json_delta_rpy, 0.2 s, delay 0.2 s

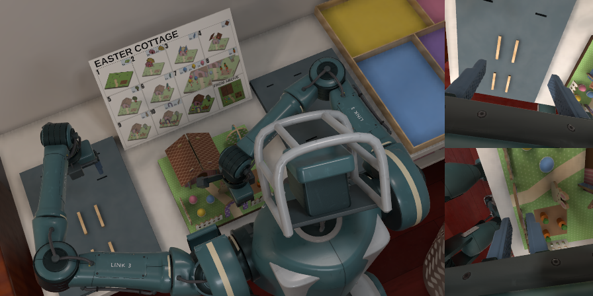R 273 69 114, 0 -1 -100, 100 1 0, 21. L 451 420 216, 0 0 -100, 1 -100 0, 90. Base. Camera -334 317 1614, 45 -16 -88, -41 -91 -4

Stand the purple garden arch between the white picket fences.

{"right": {"position": {"x": 15.6, "y": -38.4, "z": 17.8}, "rotation": {"roll": 0.3, "pitch": -0.1, "yaw": 0.0}, "grip": 0.72}}
